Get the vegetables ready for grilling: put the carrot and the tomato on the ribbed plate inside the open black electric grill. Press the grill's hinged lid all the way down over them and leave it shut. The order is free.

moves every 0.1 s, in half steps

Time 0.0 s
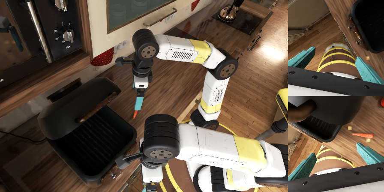C551 R513651368500600500490500599110e595609388 L521651290500600500489500599110e605609288

R502500500500500500460 L502498500
R505512509500504500460
R507534523502508502460 L503500496
R508548533502516504500 L505500493
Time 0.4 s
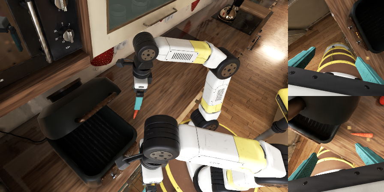C551 R513656371499600501494499600093e597609389 L521651290500600500489500599110e605609288

R509550537505528505460 L505500493
R509550537507536507469 L505498491
R508546533507536507500 L504498487
R510544533507536505500 L506500487
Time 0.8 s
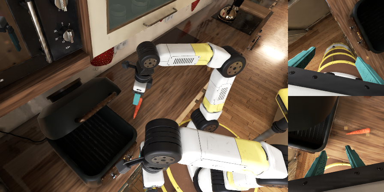C551 R515667379496600506521495598052e603608391 L522651287500600500489500599110e606609287

R510544533507536505500 L506500487
R508544533507536507500 L504498485
R506544533507536507500 L504498483
R506544535507536507500 L506500481
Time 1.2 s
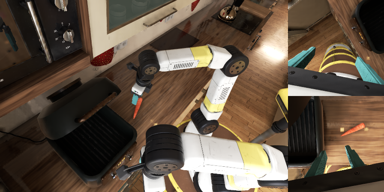C551 R516678386494599513548491588052e607608393 L522651284500600500489500599110e606609287

R508544533507536507500 L507500479
R510544533507536507500 L507498479
R508544535507536505500 L508498481
R508544533507536505500 L508498481
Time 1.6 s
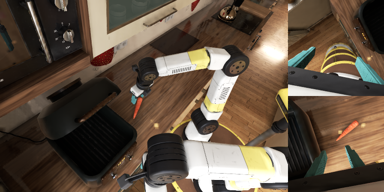C551 R517687393494598519568490573052e608608393 L523651280500600500489500599110e607609286

R508544533507536507500 L507498479
R510542533507534507500 L507498479
R510542531507534505500 L507500479
R508544531507536505500 L506500481
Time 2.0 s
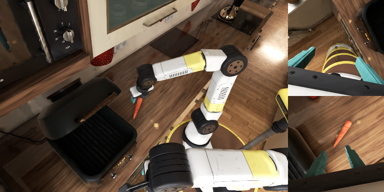C551 R519698401497596526587490548052e606608393 L524651275500600500489500599110e608609285

R508546533507536507500 L506500483
R508546533507536507500 L506500485
R508546531507536507500 L506498485
R508548529507536507500 L504498485
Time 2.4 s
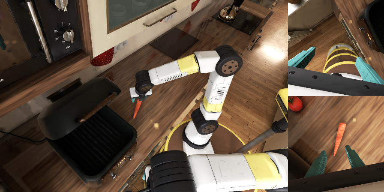C551 R520709408500595532598493521052e602608393 L525651271500600500489500599110e608609285

R510546529507536505500 L504500487
R510546531507536505500 L505500489
R508546529507534507500 L505498491
R510550531507534507500 L505498491
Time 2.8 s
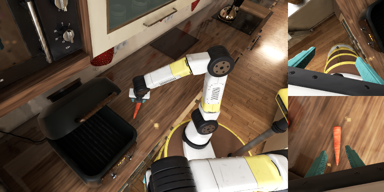C551 R522720415505593536600497493052e594610393 L525651269500600500489500599110e608609284

R510554533507534505500 L503498494
R510550529506526503500 L501498496
R509542521502512504500 L504500498
R505526511500504502500
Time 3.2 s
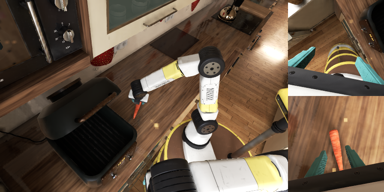C551 R523730420509592538597500477052e586612393 L525651268500600500489500599110e608609284

L504498500
R502500502
hold
hold
hold
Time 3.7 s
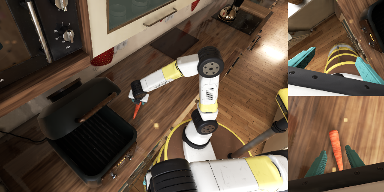C551 R523731421509592538597500477052e585612393 L526651268500600500489500599110e608609284

hold
L504498500
R504498500
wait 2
R502502500
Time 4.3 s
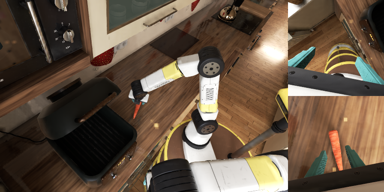C551 R524731421509592538597500477052e586612393 L526651268500600500489500599110e608609284

R502516504
R505534509500502502500
R508548515
R506554519 L504500501
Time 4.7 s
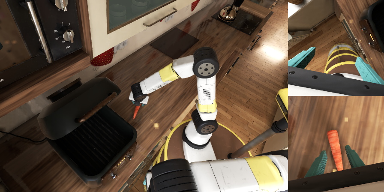C551 R524738423509592538597500476052e581613393 L526651268500600500489500599110e608609284

R506550519500500500500
R506540517
R506530513
R505522509
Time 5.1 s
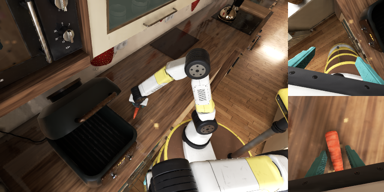C551 R525747427510592538597500476052e575616393 L526651268500600500489500599110e608609284

R505512505
hold
hold
L502498500
R500498500500500500472
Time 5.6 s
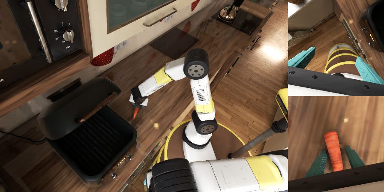C551 R526749427509592538597500476052e573617393 L526651268500600500489500599110e608609284

hold
hold
hold
hold
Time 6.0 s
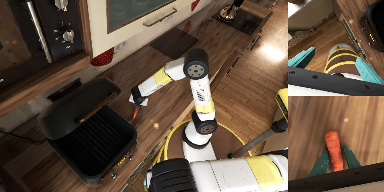C551 R525749427509592538597500476031e573617393 L526651268500600500489500599110e608609284

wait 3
R502498500500500500492
hold
hold
R501474496500500500504
R499448492
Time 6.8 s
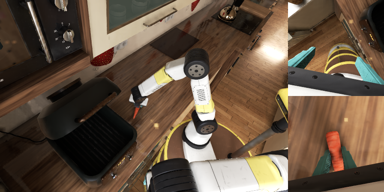C551 R525747427510592538597500476030e575616393 L526651268500600500489500599110e608609284

R496424480500498500500
R490410469500494500500
R485406458500482500500
R479412448502472500500
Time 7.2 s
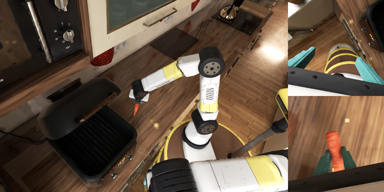C551 R523728421506592538599500483030e588611393 L526651268500600500489500599110e608609284

R474418441502466500500
R473424433500464498500
R471430427500464498500
R468438423500464500500
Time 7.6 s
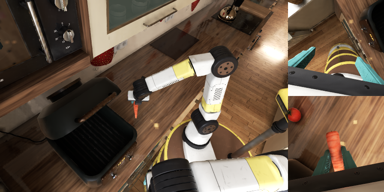C551 R516711406496592539599500510030e597609391 L526651268500600500489500599110e608609284

R464446418500464500500
R461454412500464500500
R459466410500464500500
R456476409500464500500
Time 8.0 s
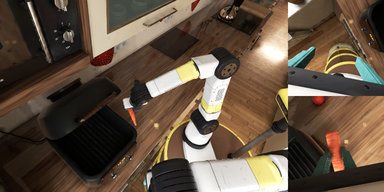C551 R507701386486592537593499537030e596609388 L526651268500600500489500599110e608609284

R448492410500464500500
R441508415500464500500
R436528427498464502500
R432546440498464502500
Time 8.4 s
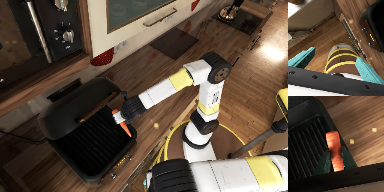C551 R494703368477592532579499561030e585611382 L526651268500600500489500599110e608609284

R430560458498466502500
R431570476500468500500
R438578492500478502500
R450580500498490502500
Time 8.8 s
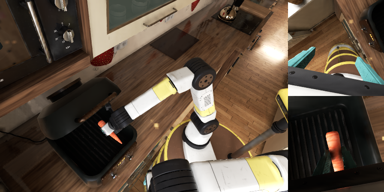C551 R479718361470592526563498577030e571617377 L526651268500600500489500599110e608609284

R466570504
R481556508
R491540509
R497526506
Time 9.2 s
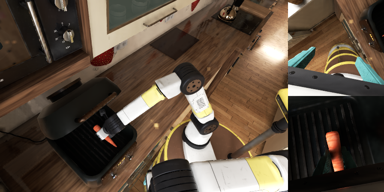C551 R473732362469592525562499578030e563622375 L526651268500600500489500599110e609609284

R500512502
hold
R502500502
hold
R502500502500500500540
R502500502500500500540
R502500502500500500540
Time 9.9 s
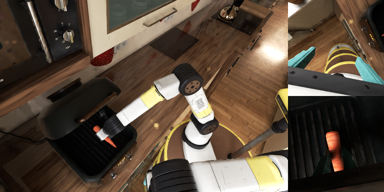C551 R473733362469592525562500578030e562622375 L526651268500600500489500599110e608609284

R502500502500500500540
R502500502500500500540
R502500502500500500531
R502498500
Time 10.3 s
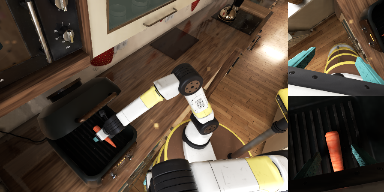C551 R473733362470592525562499578084e562622375 L526651268500600500489500599110e608609284

hold
R502494500
R509476495
R519452488
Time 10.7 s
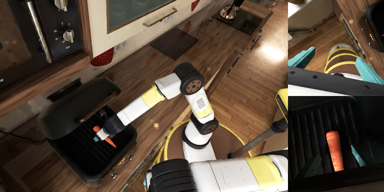C551 R474730361469592525562499578084e563622375 L526651268500600500489500599110e608609284

R528426482
R536410479
R545406490
R553412507
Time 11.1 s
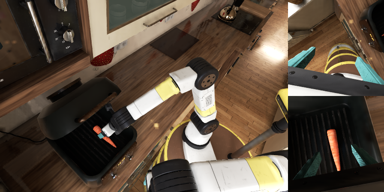C551 R482710358469592525562500578084e575615378 L526651268500600500489500599110e608609284

R566430530
R573450553
R568470574500500498500
R560488589
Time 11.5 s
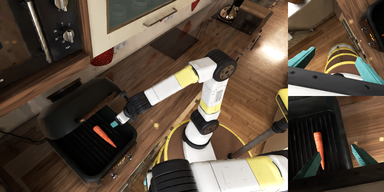C551 R497701371469592525562500578084e593609386 L526651268500600500489500599110e608609284

R545502599498500498500
R529510605498500496500
R513518607
R499522605500502498500
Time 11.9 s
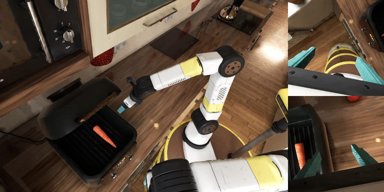C551 R502704394471593523562500579084e603608392 L526651268500600500489500599110e608609284

R487524602
R478526599500500498500
R472528598
R466530597500500500500
